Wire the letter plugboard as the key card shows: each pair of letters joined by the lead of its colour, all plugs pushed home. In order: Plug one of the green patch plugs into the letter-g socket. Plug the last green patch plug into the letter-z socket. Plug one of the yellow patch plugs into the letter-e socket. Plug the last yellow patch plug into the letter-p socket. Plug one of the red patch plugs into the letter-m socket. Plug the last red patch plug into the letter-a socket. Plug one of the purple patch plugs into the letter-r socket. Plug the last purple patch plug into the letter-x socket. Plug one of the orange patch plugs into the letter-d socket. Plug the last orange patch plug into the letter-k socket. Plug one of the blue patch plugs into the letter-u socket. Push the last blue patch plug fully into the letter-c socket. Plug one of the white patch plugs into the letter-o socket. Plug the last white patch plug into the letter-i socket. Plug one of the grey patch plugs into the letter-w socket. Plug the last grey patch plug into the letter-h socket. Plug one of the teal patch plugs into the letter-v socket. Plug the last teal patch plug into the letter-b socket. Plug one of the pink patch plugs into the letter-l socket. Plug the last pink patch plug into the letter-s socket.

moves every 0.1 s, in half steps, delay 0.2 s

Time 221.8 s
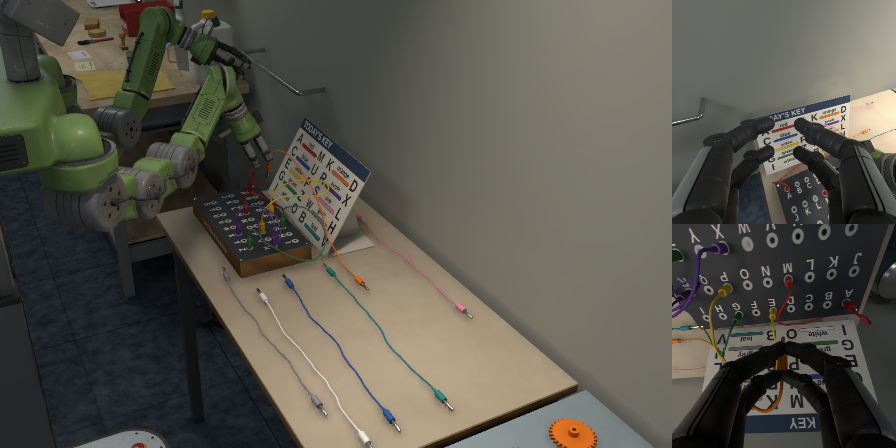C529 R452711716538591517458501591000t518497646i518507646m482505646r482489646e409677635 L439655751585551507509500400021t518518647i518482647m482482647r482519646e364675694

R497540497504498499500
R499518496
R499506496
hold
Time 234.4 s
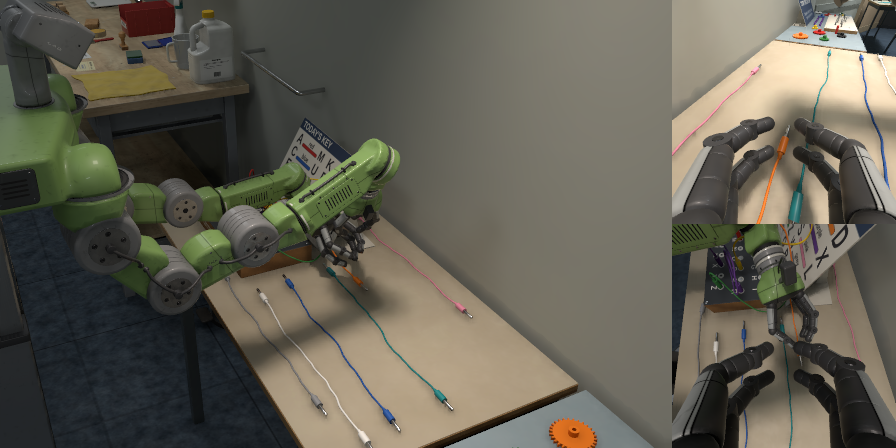C529 R512707630480585549593500538021t518482646i518518647m482518647r482481646e460677562 L513741648560552439429500430021t518518647i518482647m482482647r482519646e409704646

hold
L503512497
L510528497499498498500
L511536494499496498500
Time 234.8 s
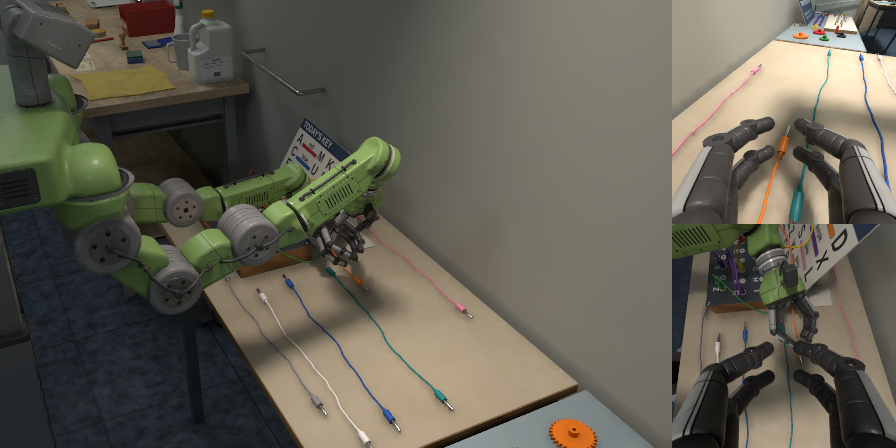C529 R512707630480585549593500538021t518482646i518518647m482518647r482481646e460676562 L514741648560552439429500430021t518518647i518482647m482482647r482519646e410704647

L511538494
L506534494
L503524495
L499518496
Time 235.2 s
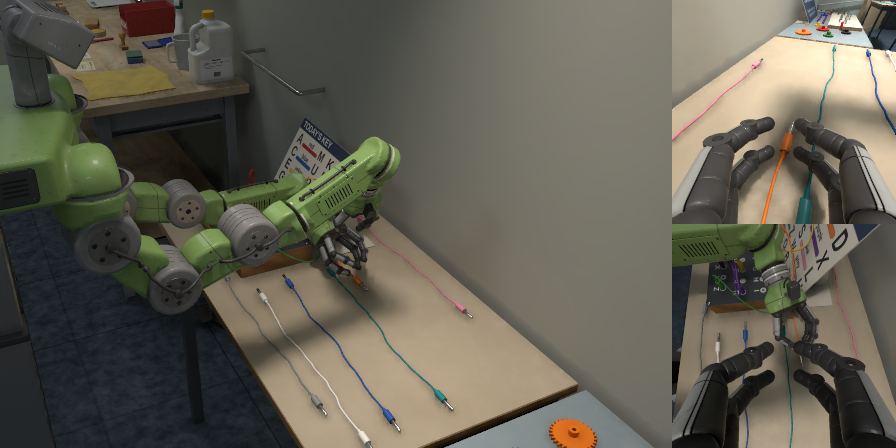C529 R512707630480585549593500538021t518482646i518518647m482518647r482481646e460676562 L516749648561551440430500429021t518518647i518482647m482482647r482519646e412705647

L497510499
L497504499
hold
hold
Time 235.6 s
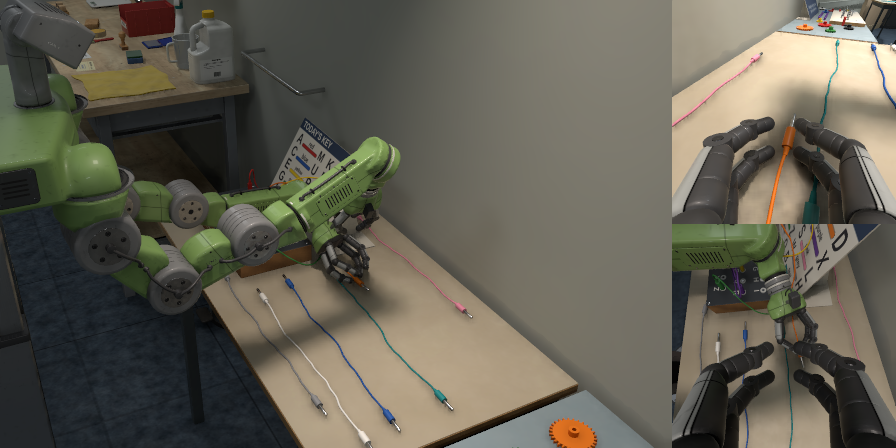C529 R511707630480585549593500538021t518482646i518518647m482518647r482481646e460676562 L517752647562551440430500428021t518518647i518482647m482482646r482519646e412705647

Lt500497500i500503500m500502500r500498500
Lt500495500i500505500m500505500r500496500
Lt500495500i500505500
Lt500495500i500505500m500505500r500495500
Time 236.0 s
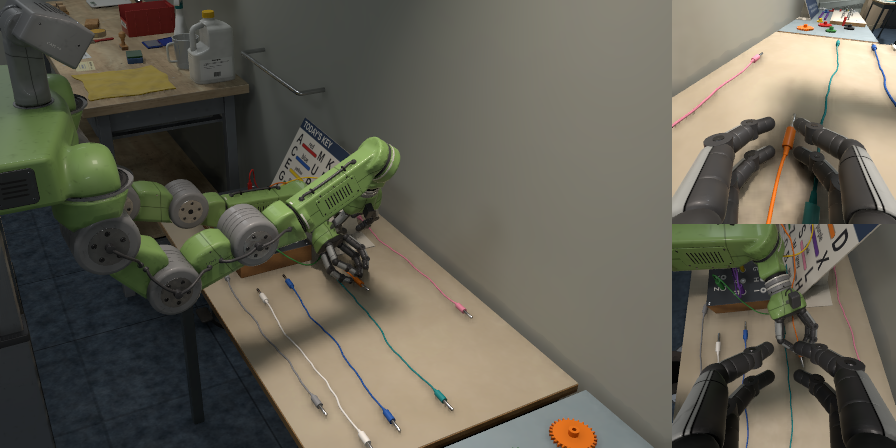C529 R512707630480585549593500538021t518482646i518518647m482518647r482481646e460676562 L517752647562551440430500428016t518515647i518484647m482483647r482518647e412705647

Lt500495500i500505500m500506500r500495500
Lt500495500i500505500r500495500
Lt500495500i500506500m500506500r500495500
Lt500495500i500506500m500507499r500495500
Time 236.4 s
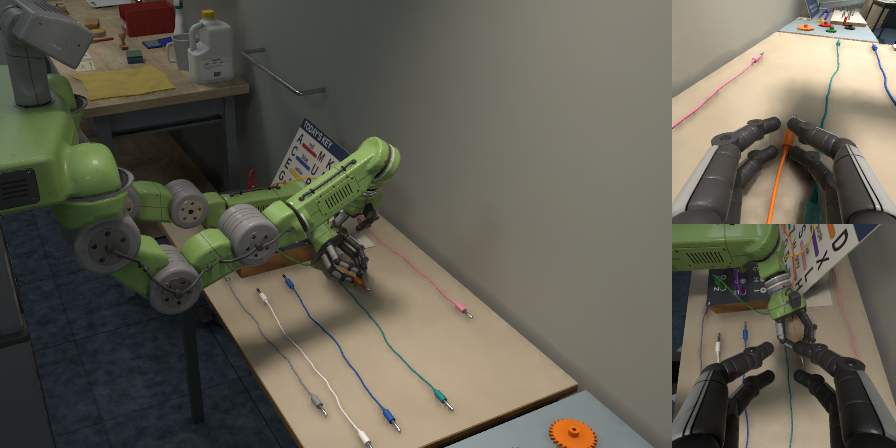C529 R512707630480585549593500538021t518482646i518518647m482518647r482481646e460676562 L517752647562551440430501428003t518509647i518490647m482486647r482513647e412705647

Lm500507499r500495500
Lm500508499r500495500
Lt500496499i500505499m500503499r500498499
Lt500494497i500510496m500509496r500492496
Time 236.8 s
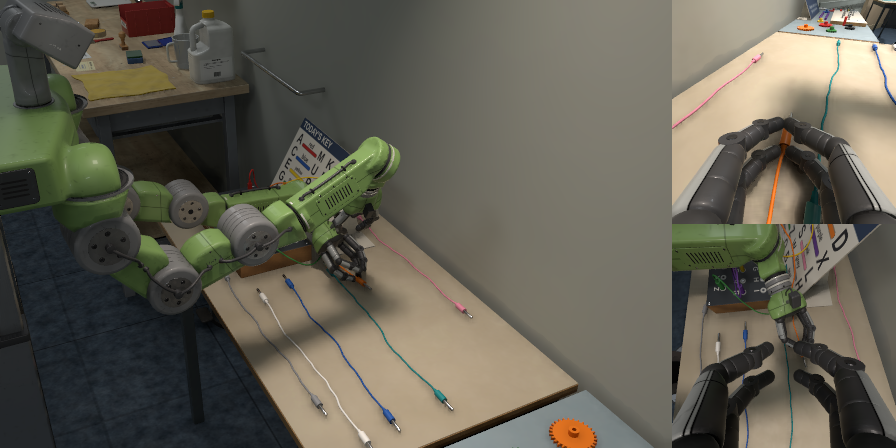C529 R512707630480585549593500538021t518482646i518518647m482518647r482481646e460676562 L517752647562551440430501428000t518506647i518493648m482490648r482509647e412705647

Lt500488495i500517492m500517492r500485493
Lt500484492i500524487m500524488r500478489
Lt500484491i500524486m500524487r500477488
hold
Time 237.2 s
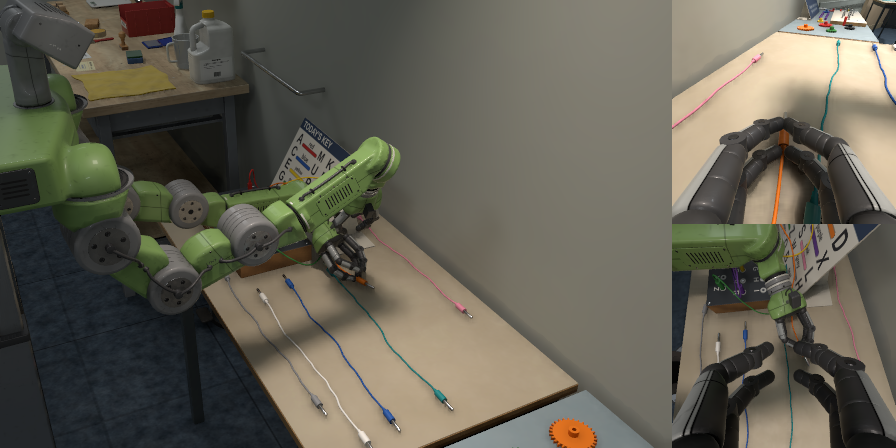C529 R512707630480585549593500538021t518482646i518518647m482518647r482481646e460676562 L517752647562551440430501428000t518504647i518494648m482491647r482508647e412705647

Lm500523488
L495502497501500502500
R501504491500504500500 L497494497503504503500
R506512479500510500500 L497482497506510506500
R507516468500516500500 L499458496512514513500
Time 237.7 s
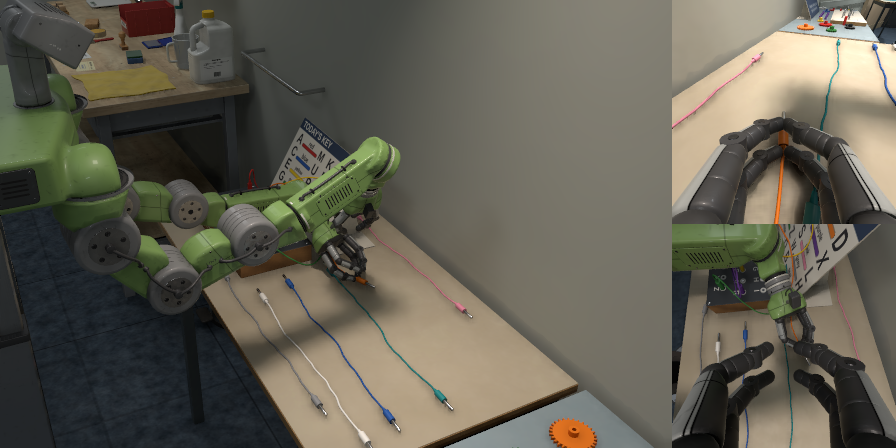C529 R512708630481585549593500537021t518482646i518518647m482518647r482481646e460677561 L517752647561552440430501429000t518504647i518494647m482491647r482508647e413704647

R504516465503520501500 L501440496521518521500
R500510468503518501500e493516485 L497428497531520526500m500523488e546430500
R497506478500512500500e492516488 L494424500539518530500e548422491
R496502489e499512496 L488426508544514532500e544416486
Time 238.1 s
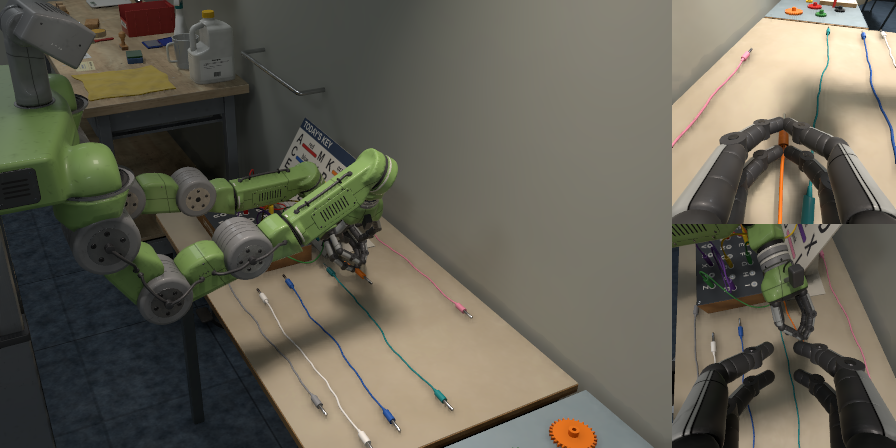C529 R514711623487584552597500524021t518482646i518518647m482518647r482481646e457682556 L516740647543571444420501440000t518504647i518494647m482492647r482508647e419694647

L481432514546512532500e544420480
L474436519546512532500
R497500499 L466438525545514530500
L456438533546520527500
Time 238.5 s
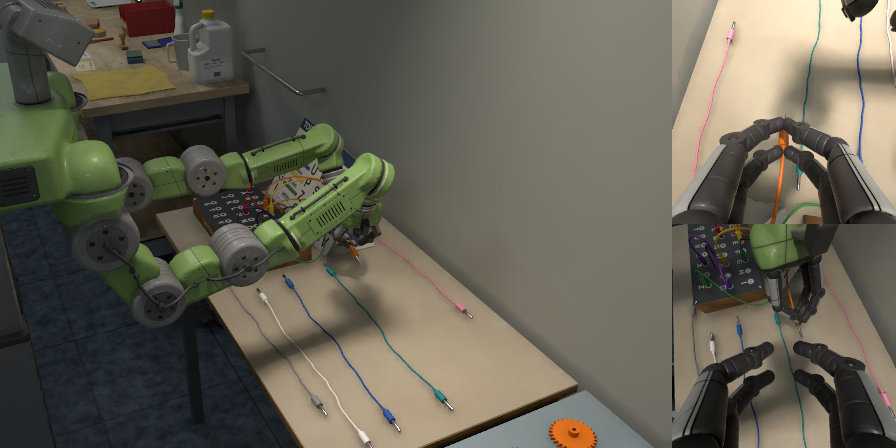C529 R513711622488585552597500522021t518482646i518518647m482518647r482481646e456684555 L513728651523591466416501446000t518504647i518494647m482492647r482508647e427678643

L448442540546524525500
L439446547545528522500
L433450553541532518500
L426456557538538513500
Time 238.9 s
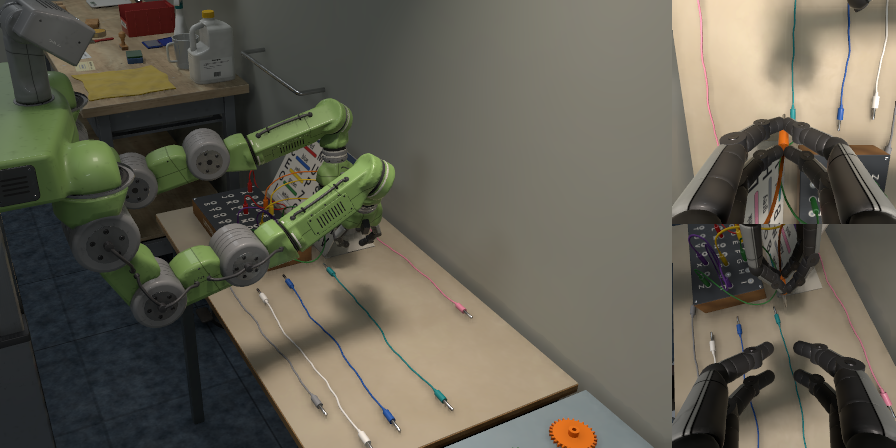C529 R513712622488585552597500522021t518482646i518518647m482518647r482481646e456684555 L502716660503600496408502462000t518504647i518494647m482492647r482508647e428668639

L421458563535542510500
L418464566530546507500
L416468567527548506500e444536501
L414474567522550503500e434532504
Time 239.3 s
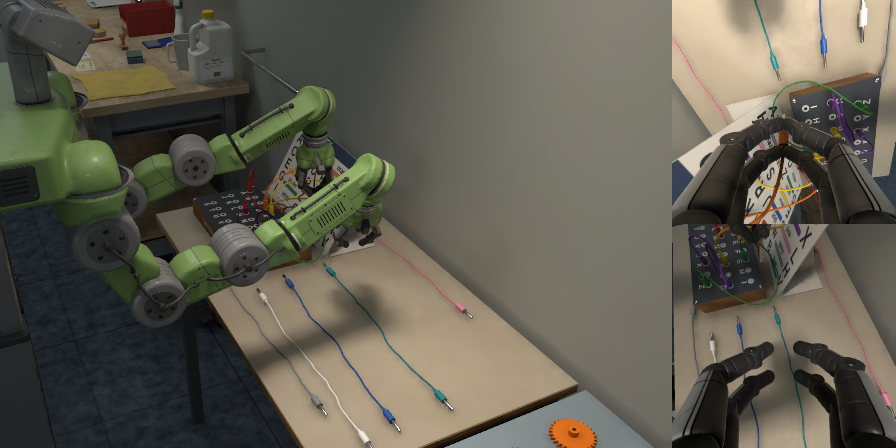C529 R513712622488585552597500523021t518482646i518518647m482518647r482481646e456684555 L486707674500598521400502491000t518504647i518494647m482492647r482508647e418674637

L415476569519552500500e427530508
L416480571516552499500
L419484570512554498500
L421488569510554499500
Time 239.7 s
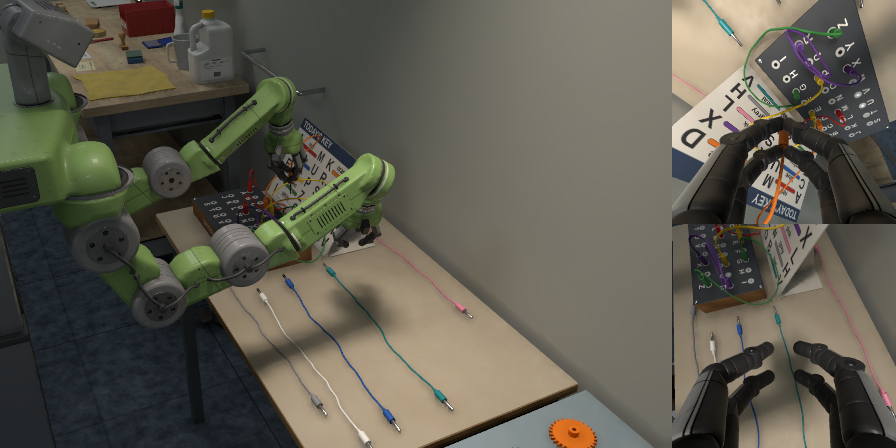C529 R513711622488585552597500523021t518482646i518518647m482518647r482481646e456684556 L469701689512593534404501529000t518504647i518494647m482492647r482508647e402682638

L423492568508554498500
L426496565508554498500
L428500565505554496500
L430506564503554497500
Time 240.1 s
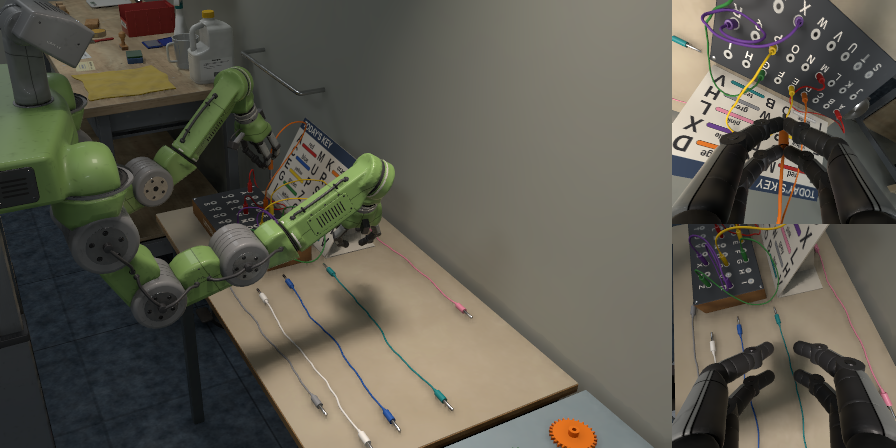C529 R513711622488585552597500523021t518482646i518518647m482518647r482481646e456684556 L452699706530591530428500569000t518504647i518494647m482492647r482507647e390690644

L434510563503554497500
L438516562503554497500
L441526559503554497500
L446538555503554495500
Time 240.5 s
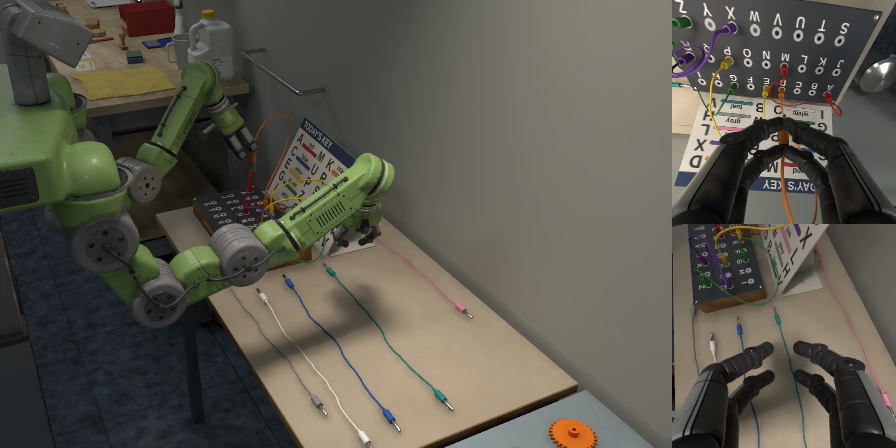C529 R513711622488585552597500522021t518482646i518518647m482518647r482481646e456684556 L440702718540589519456501590000t518504647i518494647m482492647r482507646e381692654

L451550551503554495500
L462558539502546493500
L475560527501536491500
L485552513502522493500
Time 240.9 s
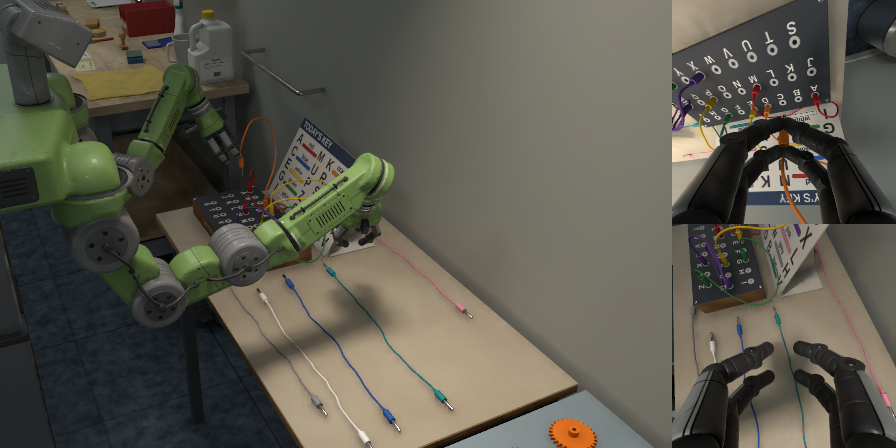C529 R513711622488585552597500522021t518482646i518518647m482518647r482481646e456684556 L430712729548588502494501600000t518504647i518494647m482492647r482507646e375694664

L495536504503512495500
L497516499
L499502496
L499498496
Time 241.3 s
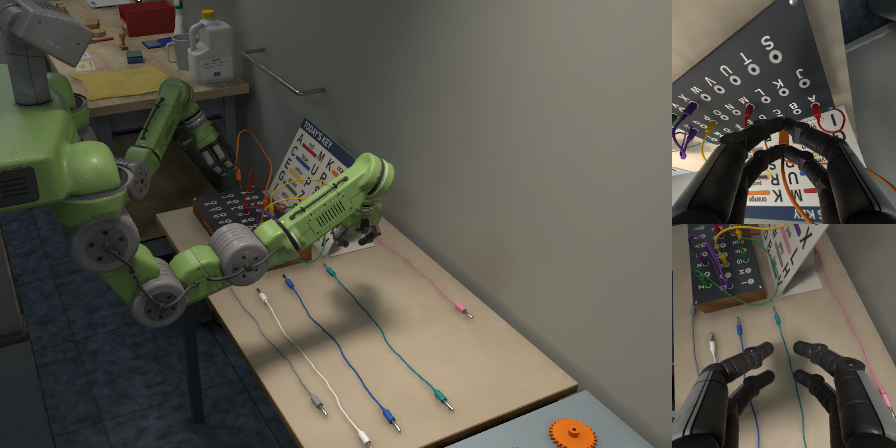C529 R513712622488585552597500522021t518482646i518518647m482518647r482481646e456684556 L428721731552585497506500600000t518504647i518494647m482492647r482507646e374698666

hold
hold
hold
R499500498
